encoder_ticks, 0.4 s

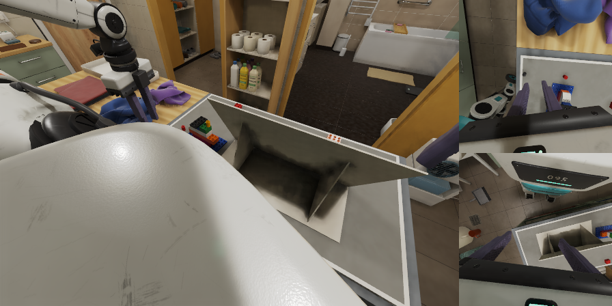R joints 121 14 -66 94 -55 115 -85, 304 -30 392, 0 0 -100, 1 100 0, 128. L joints 41 140 -66 116 119 -65 -76, 161 576 149, 1 0 -100, 81 59 0, 34. Torso joints 404. Base. Head 54 49. Camera 115 64 490, 38 54 -75, 81 -58 0
3421,2207,1296,3113,1427,3358,1079,128,2510,3639,1298,3368,3406,1309,1178,34,404,0,0,2048,2668,2603

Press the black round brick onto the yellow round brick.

3421,2208,1296,3114,1427,3358,1079,128,2505,3636,1303,3368,3405,1308,1184,34,404,0,0,2096,2666,2602
